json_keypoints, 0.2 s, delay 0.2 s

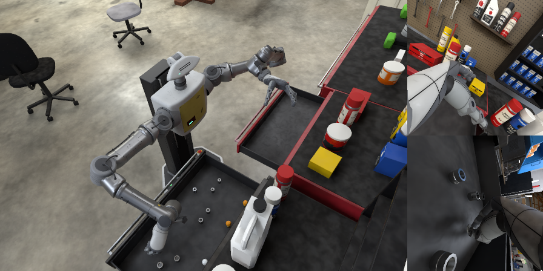R 391 -686 19, -49 -29 -82, 51 -86 0, 0, tips 17 41 134, 17 61 135, 7 47 77, -11 44 69. L 583 84 401, 48 -79 -39, -86 -51 -3, 104, tips 9 10 133, 25 -112 135, 6 -113 135, -11 -113 131. Camera 882 -773 1250, -43 47 -77, 80 60 -8
{"right": {"points": [449.9, -650.8, 117.1, 385.5, -677.1, 18.8, 395.6, -694.3, 18.8], "thumb": [17.0, 40.9, 134.1], "index": [17.2, 61.3, 135.3], "middle": [6.8, 47.2, 77.4], "ring": [-10.5, 43.6, 68.7]}, "left": {"points": [525.9, 178.4, 448.4, 529.9, 52.6, 399.5, 636.4, 115.4, 403.0], "thumb": [8.8, 9.9, 133.1], "index": [24.9, -112.5, 134.8], "middle": [6.5, -112.5, 135.3], "ring": [-11.4, -113.3, 131.3]}}

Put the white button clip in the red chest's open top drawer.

{"right": {"points": [450.0, -648.7, 144.3, 385.6, -674.9, 46.0, 395.7, -692.1, 46.0], "thumb": [16.8, 47.7, 132.2], "index": [18.2, 54.5, 133.4], "middle": [6.8, 47.2, 73.6], "ring": [-10.5, 43.6, 64.6]}, "left": {"points": [525.9, 178.4, 448.4, 529.9, 52.6, 399.6, 636.4, 115.4, 403.2]}}
